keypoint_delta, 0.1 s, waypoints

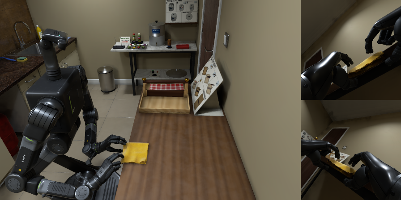R -198 839 732, 65 37 66, 29 -93 24, 49, tips 15 14 124, 24 79 125, 7 79 125, -10 40 66, -21 39 59. L -189 838 836, 97 22 -9, -22 98 2, 49, tips 14 -15 124, 24 -79 125, 7 -79 125, -10 -40 66, -22 -39 59. Base. Camera 833, -2 54 84, 100 4 0

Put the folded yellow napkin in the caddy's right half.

R514500513499504498502496500t500500500i500500500m500499500r500500500l501500499 L514500496498506501501497500t500500500i500500500m500500500r500500500l500500500 B499500500
